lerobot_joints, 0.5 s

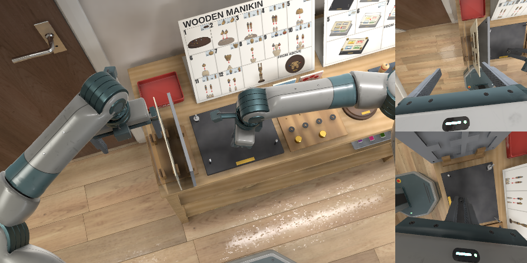R joints 87 24 -96 103 84 -76 10, 583 -28 99, 5 12 -99, 94 -35 0, 17. L joints 102 44 -86 102 101 -101 60, 592 249 300, 0 1 -100, 1 -100 -1, 128. Torso joints 666. Base. Camera 218 137 1233, 35 -5 -94, -28 -96 -5
{"right_j1.pos": 87.2, "right_j2.pos": 24.0, "right_j3.pos": -96.1, "right_j4.pos": 103.4, "right_j5.pos": 84.1, "right_j6.pos": -75.9, "right_j7.pos": 10.4, "right_grip.pos": 13, "left_j1.pos": 102.3, "left_j2.pos": 44.2, "left_j3.pos": -85.8, "left_j4.pos": 102.4, "left_j5.pos": 101.1, "left_j6.pos": -100.7, "left_j7.pos": 60.0, "left_grip.pos": 100, "t1.pos": 665.7, "forward.pos": 0.0, "left.pos": 0.0, "turn_left.pos": 0.0}

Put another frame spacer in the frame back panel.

{"right_j1.pos": 85.9, "right_j2.pos": 12.1, "right_j3.pos": -96.9, "right_j4.pos": 97.1, "right_j5.pos": 85.4, "right_j6.pos": -75.1, "right_j7.pos": -4.4, "right_grip.pos": 0, "left_j1.pos": 102.5, "left_j2.pos": 44.1, "left_j3.pos": -85.7, "left_j4.pos": 102.3, "left_j5.pos": 101.3, "left_j6.pos": -100.8, "left_j7.pos": 60.0, "left_grip.pos": 100, "t1.pos": 663.9, "forward.pos": -0.1, "left.pos": 0.1, "turn_left.pos": 0.0}
